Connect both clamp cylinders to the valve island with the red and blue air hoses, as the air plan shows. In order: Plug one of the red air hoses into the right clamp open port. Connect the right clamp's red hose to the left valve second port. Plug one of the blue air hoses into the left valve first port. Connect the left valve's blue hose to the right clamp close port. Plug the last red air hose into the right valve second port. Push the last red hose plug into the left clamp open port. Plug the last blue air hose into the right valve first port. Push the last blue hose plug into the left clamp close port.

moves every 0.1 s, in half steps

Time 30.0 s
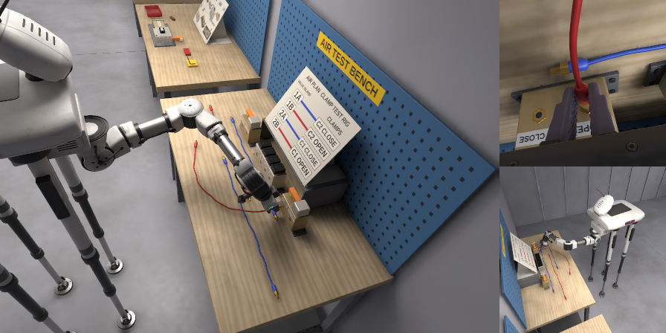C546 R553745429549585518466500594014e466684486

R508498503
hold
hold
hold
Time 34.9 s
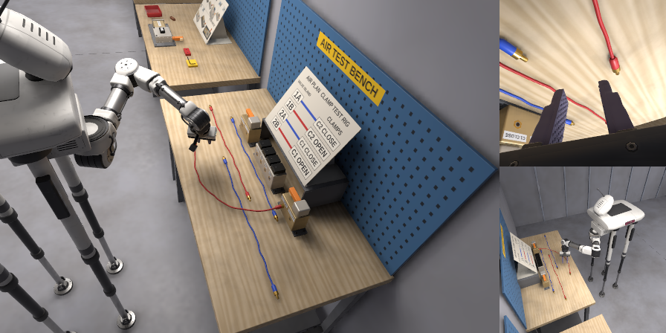C546 R474734505502588548400500504036e400672526

R442544567498472501500e438524512
R451542556500478500500e448522508
R465538542500486500500e461518505
R478530527e471512504
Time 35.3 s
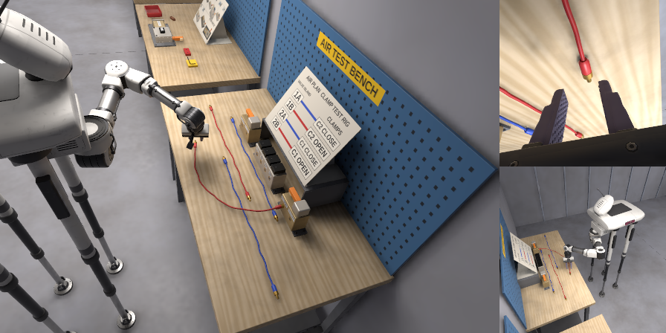C546 R465742516496588547400500490036e389676528

R491518514
hold
hold
hold
hold
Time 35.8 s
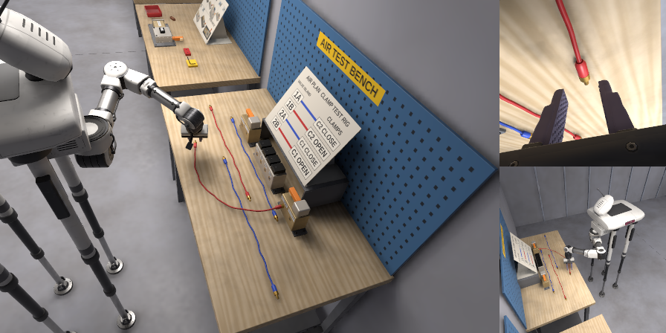C546 R464744517496588547400500490036e387677529

R498520507
R496542511500498500500
R496550511
R498546510
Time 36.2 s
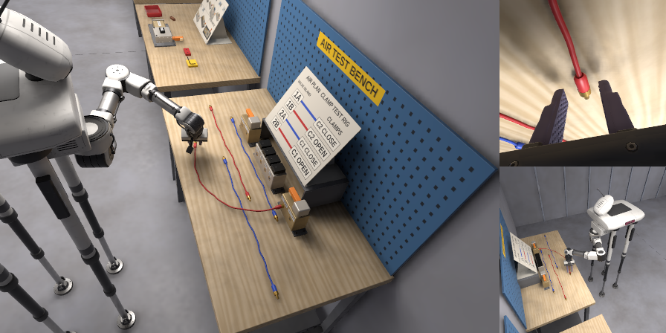C546 R464752519495588547401500489036e387681530

R498532507
R500518506
R500508503
hold
hold
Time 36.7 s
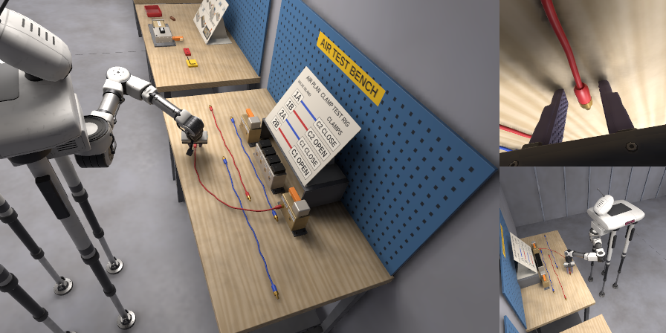C546 R463755520495588547401500490036e387684530

R500502500500500500464e502492499
R500498500
hold
hold
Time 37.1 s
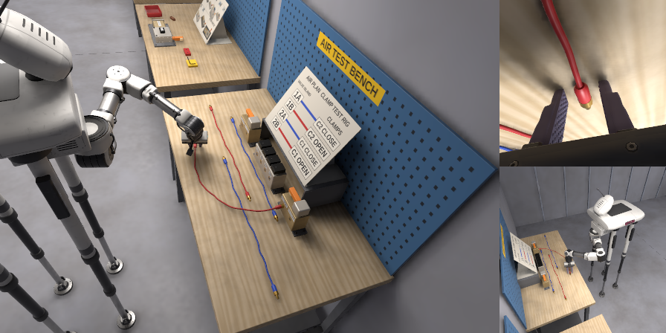C546 R463755520495588547401500490032e387683530

hold
hold
hold
hold
hold
